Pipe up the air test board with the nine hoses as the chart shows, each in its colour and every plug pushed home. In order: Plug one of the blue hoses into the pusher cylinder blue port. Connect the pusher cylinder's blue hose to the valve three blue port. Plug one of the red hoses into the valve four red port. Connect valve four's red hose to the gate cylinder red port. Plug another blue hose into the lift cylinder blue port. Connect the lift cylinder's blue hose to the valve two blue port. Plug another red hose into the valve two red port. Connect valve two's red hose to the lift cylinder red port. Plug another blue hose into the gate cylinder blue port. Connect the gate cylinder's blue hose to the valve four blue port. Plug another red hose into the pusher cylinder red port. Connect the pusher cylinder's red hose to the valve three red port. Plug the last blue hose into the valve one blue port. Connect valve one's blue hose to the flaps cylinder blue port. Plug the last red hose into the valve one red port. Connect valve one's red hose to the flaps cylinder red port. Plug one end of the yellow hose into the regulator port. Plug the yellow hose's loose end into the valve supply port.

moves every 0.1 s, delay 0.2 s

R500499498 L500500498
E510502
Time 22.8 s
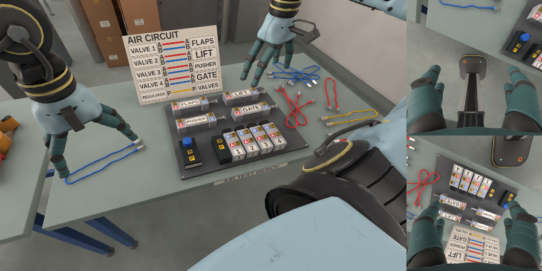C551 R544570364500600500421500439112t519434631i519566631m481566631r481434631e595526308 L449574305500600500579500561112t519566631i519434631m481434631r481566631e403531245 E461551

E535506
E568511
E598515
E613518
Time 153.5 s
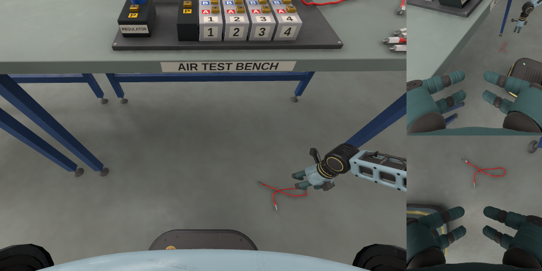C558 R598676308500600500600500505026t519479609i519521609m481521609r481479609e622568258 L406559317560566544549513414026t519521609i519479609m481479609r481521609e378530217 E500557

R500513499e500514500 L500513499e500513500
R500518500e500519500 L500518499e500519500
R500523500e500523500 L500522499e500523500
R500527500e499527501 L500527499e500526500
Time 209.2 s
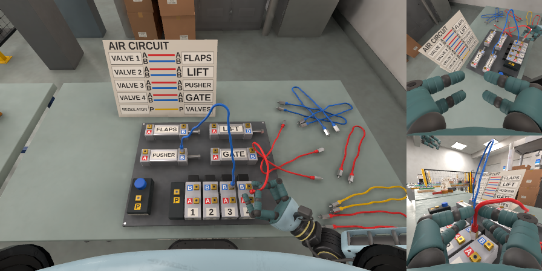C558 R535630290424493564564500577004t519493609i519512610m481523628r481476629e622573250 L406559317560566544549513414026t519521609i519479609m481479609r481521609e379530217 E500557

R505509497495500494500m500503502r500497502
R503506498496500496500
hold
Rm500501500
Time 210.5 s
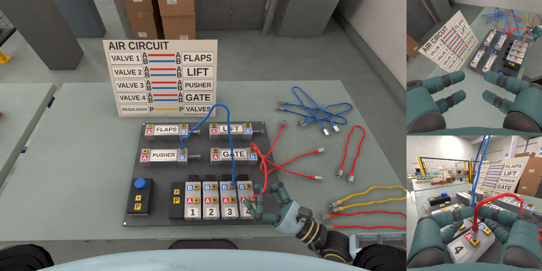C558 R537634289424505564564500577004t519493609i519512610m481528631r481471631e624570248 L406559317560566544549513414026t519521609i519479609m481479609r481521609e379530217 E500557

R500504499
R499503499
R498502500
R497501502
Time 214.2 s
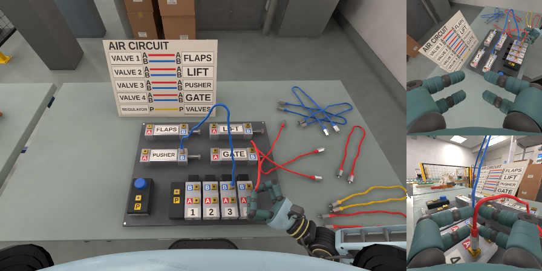C558 R533636292423497564564500577005t519492610i519513611m481513609r481486609e621576252 L406559317560566544549513414026t519521609i519479609m481479609r481521609e379530217 E500557

Rt500505496i500492494m500494495r500506495
Rt500508494i500487490m500489491r500511491
Rt500510492i500484487m500486488r500514489
Rt500509493m500487489
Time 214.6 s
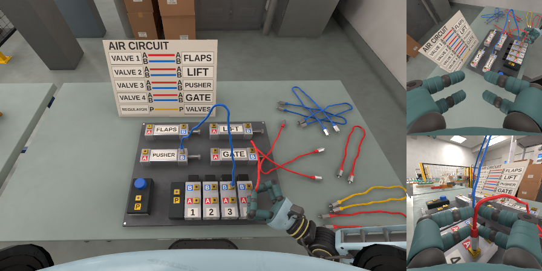C558 R533636292423497564564500577004t519493609i519512610m481512609r481488609e621576252 L406559317560566544549513414026t519521609i519479609m481479609r481521609e379530217 E500557

Ri500485488m500487490r500512491
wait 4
R501502498
R501504498
R502505497
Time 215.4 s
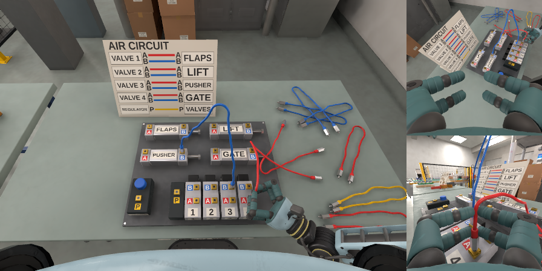C558 R533636292423497564564500577002t519493608i519512609m481511608r481490608e621576252 L406559317560566544549513414026t519521609i519479609m481479609r481521609e379530217 E500557

R502506497
R502507497
R502508498
R502509498
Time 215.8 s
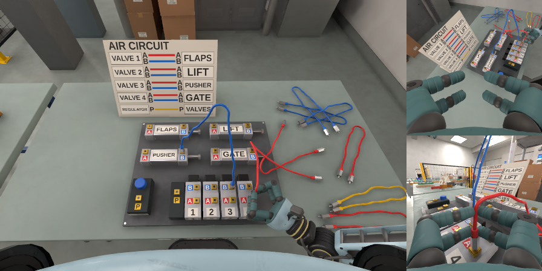C558 R533636291423497564564499577002t519493608i519512609m481511608r481490608e621576252 L406559317560566544549513414026t519521609i519479609m481479609r481521609e379530217 E500557

R502510498
hold
R502506499
hold
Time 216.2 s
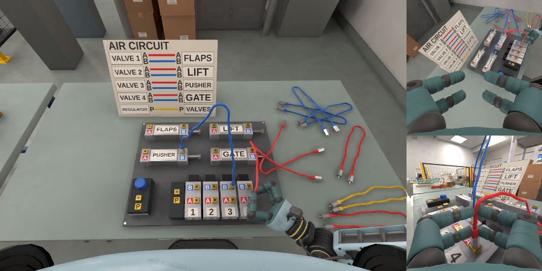C558 R533638291423497564564499577002t519493608i519512609m481511609r481490608e620577252 L406559317560566544549513414026t519521609i519479609m481479609r481521609e379530217 E500557

hold
R501503499t500507495i500487490m500488491r500509493
R500500499t500499498i500495495m500496496r500502497
R500499499t500489501i500506499m500506500r500492501
Rt500486501i500509500m500509500r500489501
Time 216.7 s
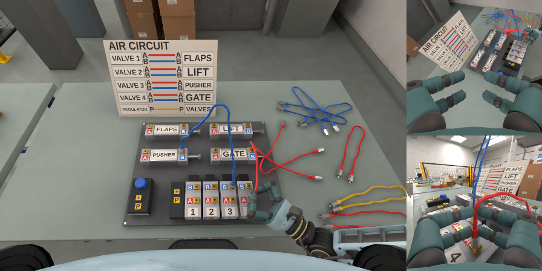C558 R533638292423497564564499577002t519493608i519512609m481511609r481490608e620577253 L406559317560566544549513414026t519521609i519479609m481479609r481521609e379530217 E500557

Rt500487502i500511501m500510501r500489502
R501499498t500494501i500506501r500494501
R505497495t500499500m500502500
R511495491
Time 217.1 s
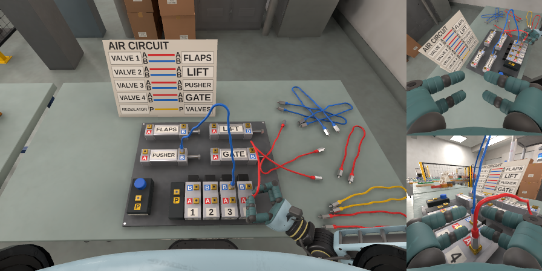C558 R533638291423498564564500577023t519480609i519519609m481519609r481481609e620577252 L406559317560566544549513414026t519521609i519479609m481479609r481521609e379530216 E500557

R515490488
R519485484
R532480474
R545476464500501500500
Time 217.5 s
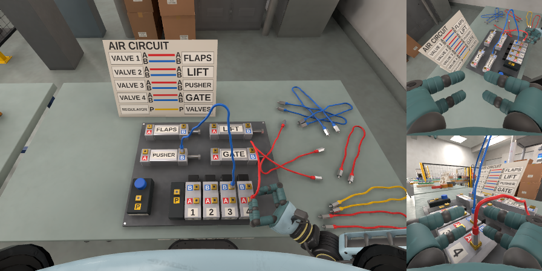C558 R536636289423497564564500577026t519479609i519521609m481521609r481479609e622575250 L406559317560566544549513414026t519521609i519479609m481479609r481521609e379530217 E500557

R551474462497505497500
R550473467493511492500
R542470483491516485500
R537468501490520479500
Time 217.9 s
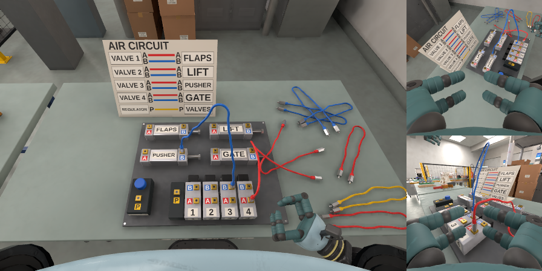C558 R549629278425500566566500575026t519479609i519521609m481521609r481479609e627561240 L406559317560566544549513414026t519521609i519479609m481479609r481521609e379530217 E500557

R542480519492517471500
R552495530494513464500
R561505537494507460500
R563508540494504460500
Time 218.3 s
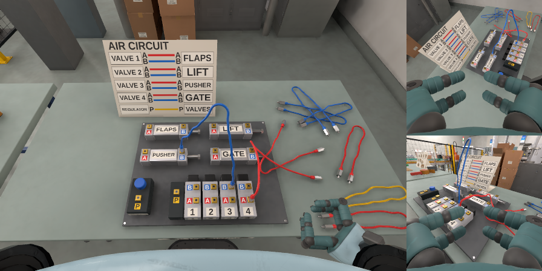C558 R564620277443524578579491561026t519479609i519521609m481521609r481479609e625537224 L406559317560566544549513414026t519521609i519479609m481479609r481521609e378530217 E500557

R551505535493501468500
R534501529494499476500
R522498524494498482500e495503484
R517498522494498484500e496512481
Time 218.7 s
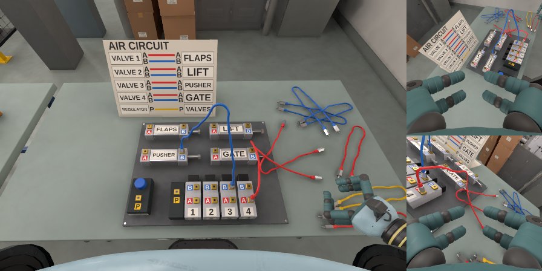C558 R584622290464551578571461558026t519479609i519521609m481521609r481479609e620526216 L406559317560566544549513414026t519521609i519479609m481479609r481521609e378530217 E500557

R517497522494498485500e495528469
R508502524490492484500e500546474
R497509529481483480500
R496525530471478477500
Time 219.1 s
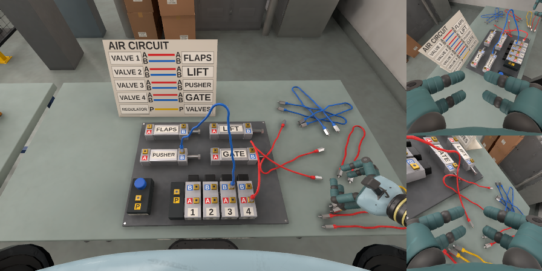C558 R592622298474563573560452564026t519479609i519521609m481521609r481479609e619529210 L406559317560566544549513414026t519521609i519479609m481479609r481521609e379530217 E500557

R504543527463477476500
R509559520459480478500
R508566513458483480500
R504562506466487485500
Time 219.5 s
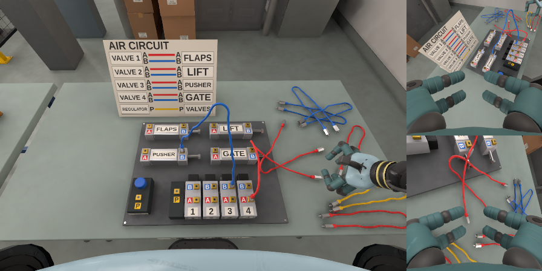C557 R592630307478587545532463587026t519479609i519521609m481521609r481479609e625544220 L406559317560566545549513414026t519521609i519479609m481479609r481521609e379530217 E500557

R501552502479492490500
R500536499
R500520498
R500508498
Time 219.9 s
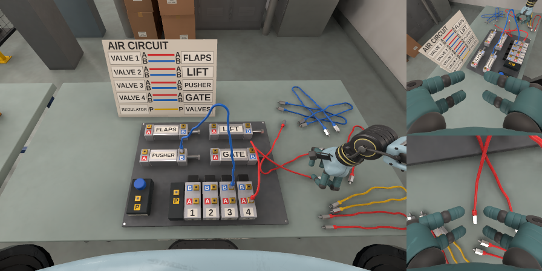C558 R594651309490599503512498599026t519479609i519521609m481521609r481479609e626556248 L406559317560566544549513414026t519521609i519479609m481479609r481521609e378530216 E500557

hold
hold
hold
hold
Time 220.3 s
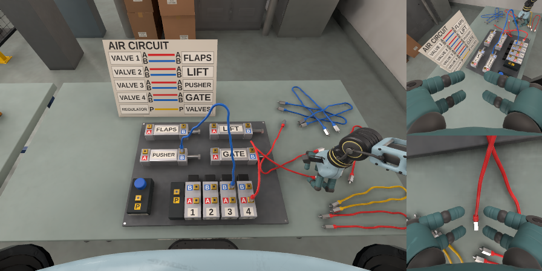C558 R594656309492600500511500599026t519479609i519521609m481521609r481479609e625559252 L406559317560566544549513414026t519521609i519479609m481479609r481521609e379530216 E500557

hold
R500506500500499497500
R500512501500498493500
R500517501
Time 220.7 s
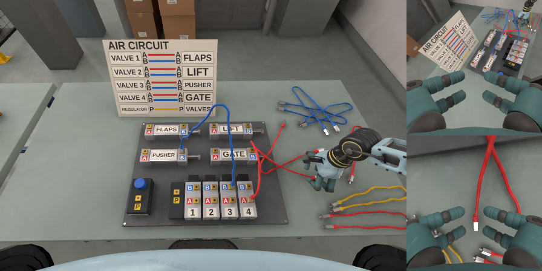C558 R594657309492600501511500599026t519479609i519521609m481521609r481479609e625559251 L406559317560566544549513414026t519521609i519479609m481479609r481521609e379530216 E500557

R499518501500499496500
R499516500
R500513499e497503508
R500510499
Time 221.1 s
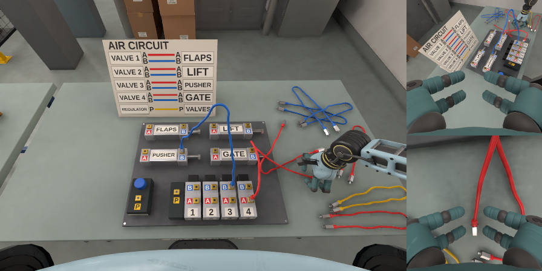C558 R594662310498600500509500600026t519479609i519521609m481521609r481479609e624562255 L406559317560566544549513414026t519521609i519479609m481479609r481521609e379530216 E500557

R501507499
R500506499
R500505499
R500505499
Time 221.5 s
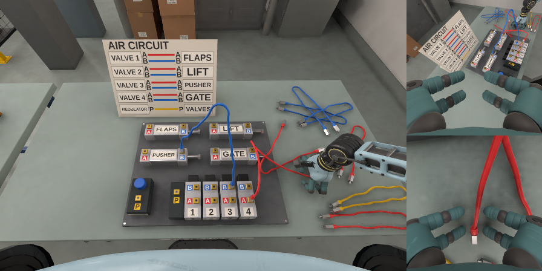C558 R594666310499600500509500600026t519479609i519521609m481521609r481479609e623563257 L406559317560566544549513414026t519521609i519479609m481479609r481521609e379530216 E500557

Rr500500501
hold
hold
R499503499t500504501i500495501m500496501r500504501
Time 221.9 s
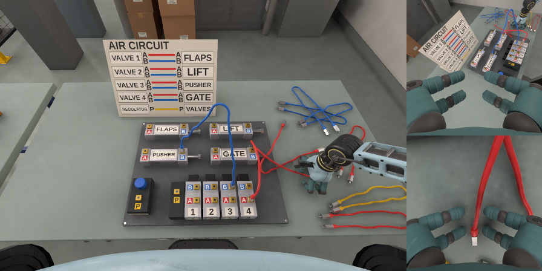C558 R594666310499600500509500600026t519479609i519521609m481521608r481479608e623563258 L406559317560566544549513414026t519521609i519479609m481479609r481521609e379530217 E500557

R498501499
Rt500505501m500496501r500504501
Rt500505500i500495500m500496500r500504500
Rt500505500i500495500m500495500r500504500
Rt500505500i500495500r500504500
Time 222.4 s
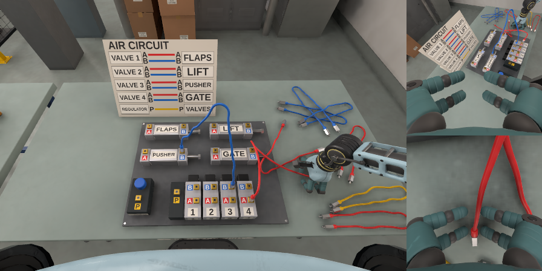C558 R594666310499600500509500600016t519484609i519516609m481517609r481483609e623563258 L406559317560566544549513414026t519521609i519479609m481479609r481521609e379530217 E500557

Rt500505501i500495501m500496501r500504501
Rt500505501i500495501m500496501r500504501
Rt500505500i500495500m500501500r500499500
Rt500504500i500495500r500498500
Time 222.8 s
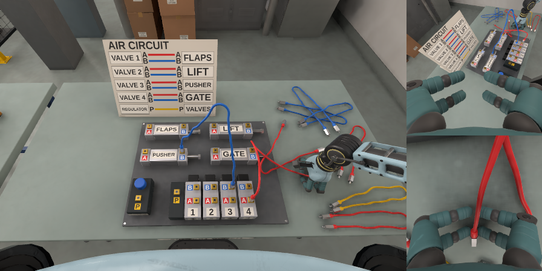C558 R593666310499600500509500600003t519491609i519510609m481512609r481487609e623563258 L406559317560566544549513414026t519521609i519479609m481479609r481521609e379530217 E500557

Rt500502498i500496497m500495497r500505497
Rt500504495i500492492m500489493r500511493
Rt500507493i500488489m500485490r500515490
Rm500487491r500513491
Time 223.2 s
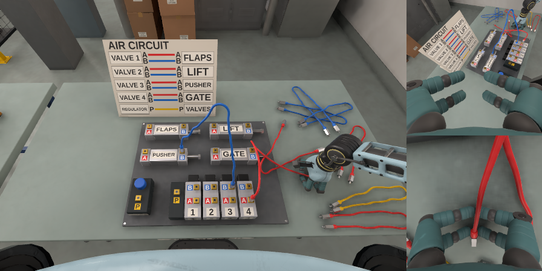C558 R593666310499600500509500600000t519494609i519507609m481511608r481488608e623563258 L406559317560566544549513414026t519521609i519479609m481479609r481521609e379530217 E500557

Rt500507495i500489491m500491494r500509494
Rm500492495r500508495
hold
Rt500507495
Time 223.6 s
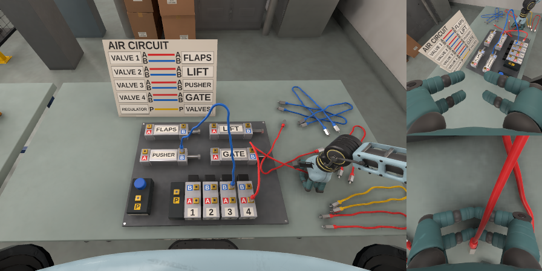C558 R593666310499600500509500600000t519495607i519505607m481505605r481494605e623563258 L406559317560566544549513414026t519521609i519479609m481479609r481521609e379530216 E500557

Ri500489491
Rt500506496i500491493m500494495r500506495
Rt500503498i500494496m500497498r500503498
Rt500499499i500499497m500501499r500499499
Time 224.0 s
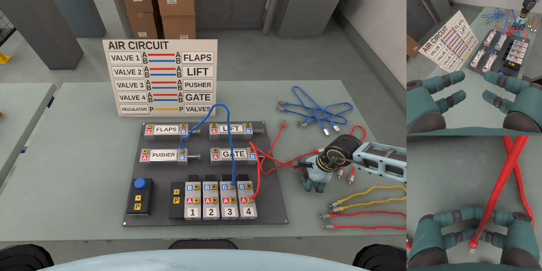C558 R593666310499600500509500600000t519495607i519505607m481505606r481494606e623563258 L406559317560566544549513414026t519521609i519479609m481479609r481521609e379530216 E500557

Rt500490501i500509500m500510502r500491502
R500500498t500483502i500517502m500516503r500485503
Rt500485502m500515503r500486503
Rt500490502
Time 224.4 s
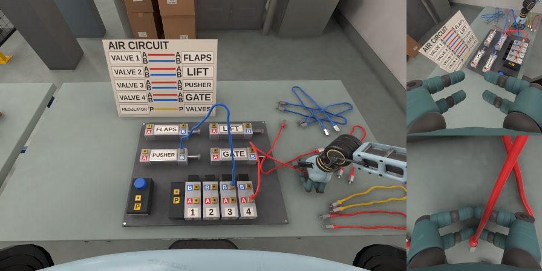C558 R593666310499600500509500600005t519489608i519510607m481510607r481489607e623563258 L406559317560566544549513414026t519521609i519479609m481479609r481521609e379530216 E500557

R501501499t500495501m500506501r500494501
Ri500501500r500496501
Rm500502501
Rt500501499i500498498m500498499r500502499
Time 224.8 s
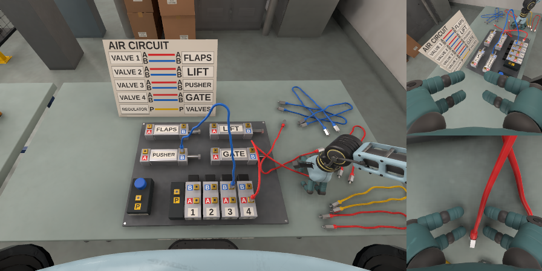C558 R593666310499600500509500600029t519477609i519522609m481522608r481478608e623563258 L406559317560566544549513414026t519521609i519479609m481479609r481521609e379530217 E500557

Rt500505497i500493496m500493496r500508496
Rt500509495i500488493m500487493r500513493
Rt500508495i500488493m500488493r500512493
Rt500498502i500505504m500505504r500495504
Rm500510506r500490506
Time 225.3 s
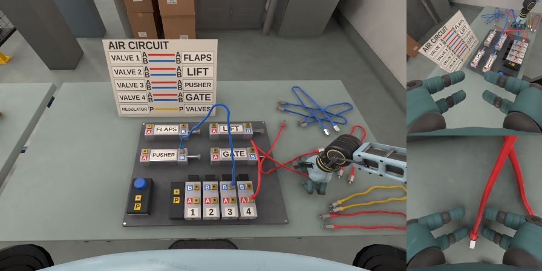C558 R593666310499600500509500600019t519481607i519516605m481516605r481484605e623563258 L406559317560566544549513414026t519521609i519479609m481479609r481521609e378530216 E500557

Rm500511506r500489506
Rt500497502m500504502r500495502
Rm500502502r500497502
Rt500504500i500496500m500497501r500503501
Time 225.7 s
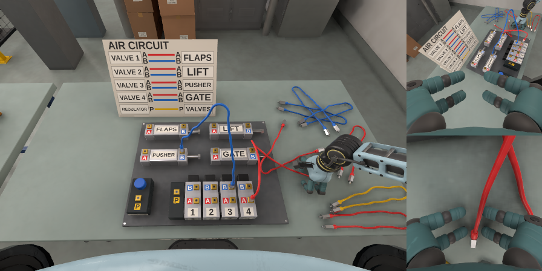C558 R594666310499600500509500600023t519480608i519519608m481520608r481480608e623563258 L406559317560566544549513414026t519521609i519479609m481479609r481521609e379530216 E500557

R501499499m500496501r500504501
R501498499t500505500i500495500m500495500r500504500
R501498499t500505500i500495500m500495500r500505500
R501498499t500505500i500495500m500495500r500505500
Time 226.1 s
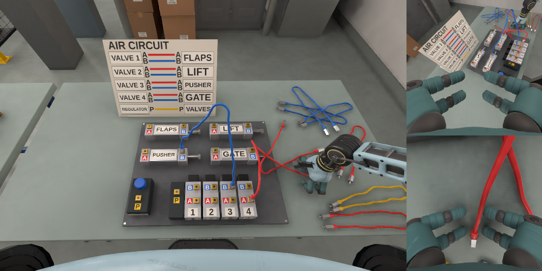C558 R594666310499600500509500600019t519482609i519517609m481519609r481481609e623563258 L406559317560566544549513414026t519521609i519479609m481479609r481521609e379530217 E500557

Rt500505500i500495500m500495500r500505500
Rt500505500i500495500m500495500r500505500
Rt500505500i500495500m500495500r500505500
Rt500505500i500495500m500501500r500499500
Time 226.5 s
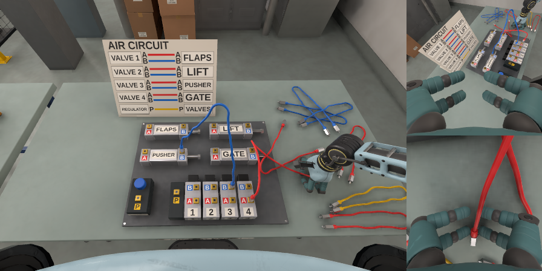C558 R594665310499600500509500600008t519488609i519512609m481513609r481486609e623562257 L406559317560566544549513414026t519521609i519479609m481479609r481521609e379530216 E500557

Rt500505500i500495500r500499499
Rt500505500i500495500m500501499
Rt500505500i500495500
Rt500505499i500494499
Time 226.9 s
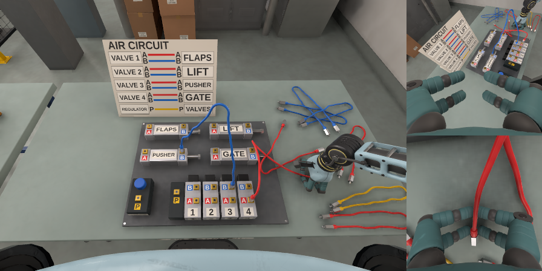C558 R594665310499600500509500600000t519494609i519507610m481513610r481486610e623562257 L406559317560566544549513414026t519521609i519479609m481479609r481521609e379530216 E500557

Rt500502498i500496497m500498499r500502499
Rt500505494i500491492m500492495r500508495
Rt500509491i500486487m500488491r500512491
Ri500486487m500488491r500512491
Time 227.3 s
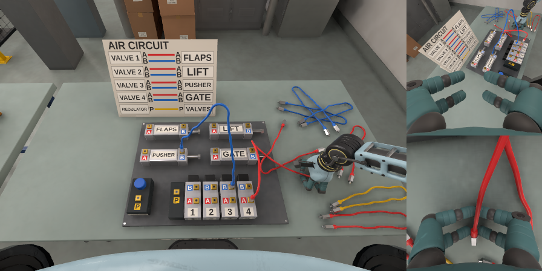C558 R594665310499600500509500600000t519495611i519507612m481513609r481487609e623562257 L406559317560566544549513414026t519521609i519479609m481479609r481521609e379530216 E500557

Rt500505496i500492493m500493496r500507496
Rt500501498i500497496m500498499r500501499
Rt500500499i500499497m500499500r500501500
hold
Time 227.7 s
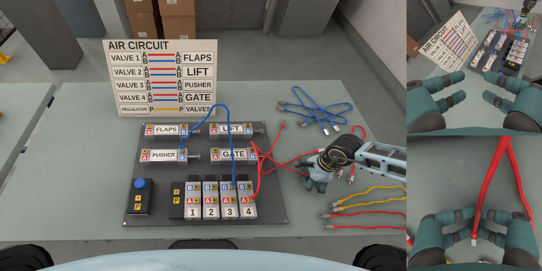C558 R594665310499600500509500600000t519496609i519506610m481511608r481489608e623562257 L406559317560566544549513414026t519521609i519479609m481479609r481521609e379530216 E500557

Rt500500499
Rt500501499r500502499
Rt500500499i500498499
Rt500498500i500500499r500503500
Rt500496500i500502500m500498500
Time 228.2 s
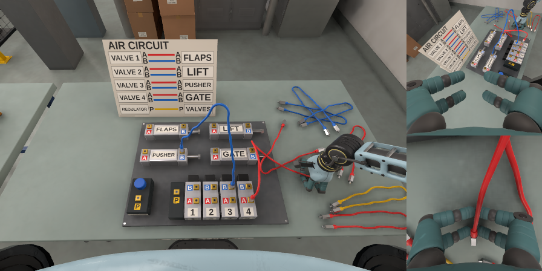C558 R594665310499600500509500600000t519494609i519507609m481512609r481487609e623562257 L406559317560566544549513414026t519521609i519479609m481479609r481521609e379530216 E500557

Ri500503500
Ri500502500m500497500r500504500
Rm500496499r500504499
Rt500500501r500505499
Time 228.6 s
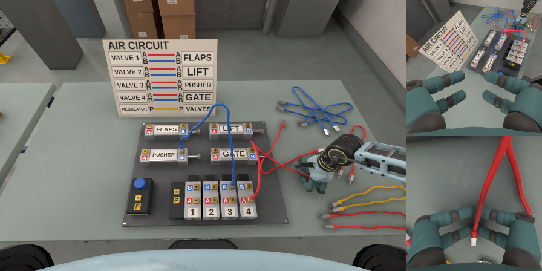C558 R594665310499600500509500600003t519491609i519509609m481512610r481488610e623562257 L406559317560566544549513414026t519521609i519479609m481479609r481521609e379530216 E500557

Ri500499500m500495498r500505498
hold
Rm500494497r500505497
Rt500505500i500495500m500497498r500503498
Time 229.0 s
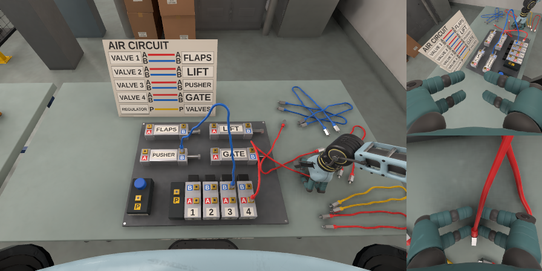C558 R594665310499600500509500600003t519491609i519510609m481512611r481489611e623562257 L406559317560566544549513414026t519521609i519479609m481479609r481521609e379530216 E500557

Rm500498498r500502498
Rt500505499i500494499
Rt500506499i500494499
Ri500494499m500498499r500502499
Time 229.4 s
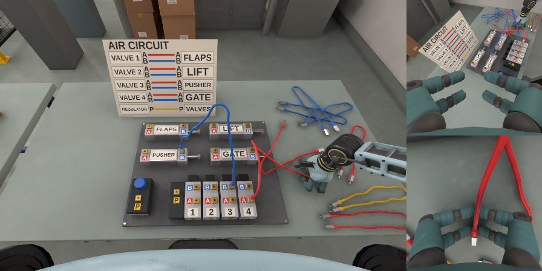C558 R594665310499600500509500600000t519494610i519507610m481512611r481488611e623562257 L406559317560566544549513414026t519521609i519479609m481479609r481521609e379530216 E500557

Rt500502498i500497497m500497498r500503498
Rt500504495i500492493m500492495r500508495
Rt500508493i500487489m500487491r500513491
Rt500510491i500484485m500484487r500516487
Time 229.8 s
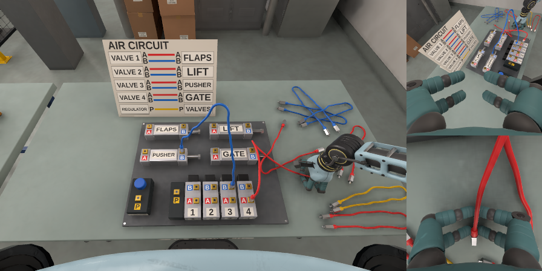C558 R594665310499600500509500600000t519495611i519507611m481512610r481488610e623562257 L406559317560566544549513414026t519521609i519479609m481479609r481521609e379530216 E500557

Ri500484486
hold
Rm500485488r500515488
hold
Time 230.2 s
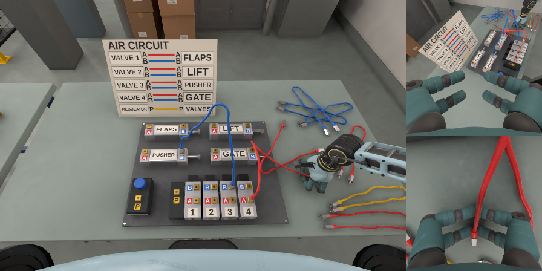C558 R594665310499600500509500600000t519496609i519506610m481510609r481490609e623562257 L406559317560566544549513414026t519521609i519479609m481479609r481521609e379530216 E500557

hold
Rt500506495i500488490m500491494r500509494
Rt500502497i500493494m500499499r500502499
Rt500500499i500498497m500503502r500498502
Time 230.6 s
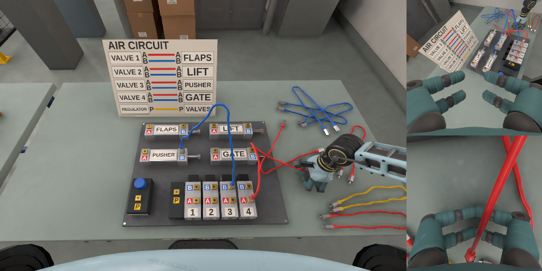C558 R594665310499600500509500600000t519496609i519506610m481505606r481495606e623562257 L406559317560566544549513414026t519521609i519479609m481479609r481521609e379530216 E500557

Rt500503497i500494495m500499499r500501499
Rt500508495i500489491m500493495r500507495
Rt500510492i500485487m500489491r500510491
Rt500509493m500490492
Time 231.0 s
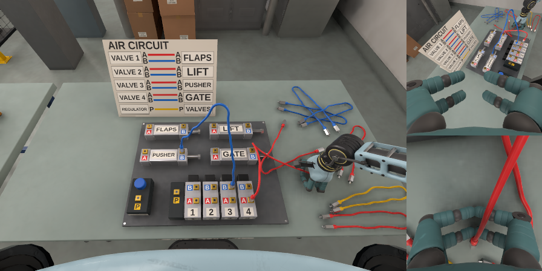C558 R594665310499600500509500600000t519495609i519506609m481507607r481494607e623562257 L406559317560566544549513414026t519521609i519479609m481479609r481521609e379530216 E500557

Rm500491493r500509493
hold
Rt500509493i500485487m500491493
Ri500485488
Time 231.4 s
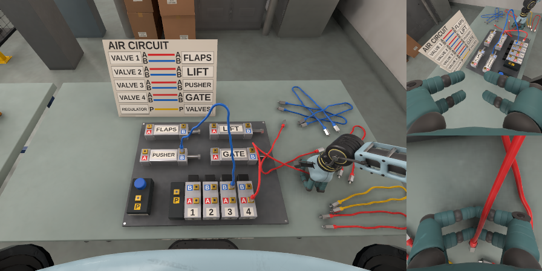C558 R594665310499600500509500600000t519496608i519506609m481505606r481495606e623562257 L406559317560566544549513414026t519521609i519479609m481479609r481521609e379530216 E500557

hold
hold
hold
hold
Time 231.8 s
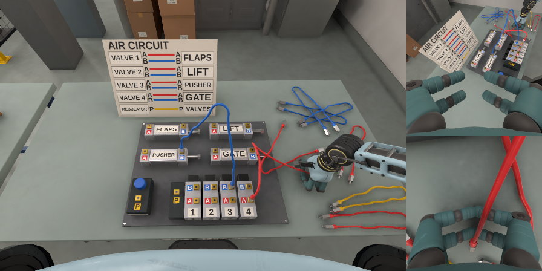C558 R594665310499600500509500600000t519496608i519506609m481505606r481495606e623562257 L406559317560566544549513414026t519521609i519479609m481479609r481521609e379530216 E500557

hold
hold
hold
hold
hold
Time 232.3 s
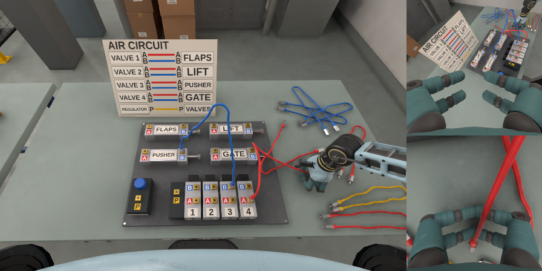C558 R594665310499600500509500600000t519496608i519506610m481505606r481495606e623562257 L406559317560566544549513414026t519521609i519479609m481479609r481521609e379530216 E500557

hold
hold
hold
hold
hold
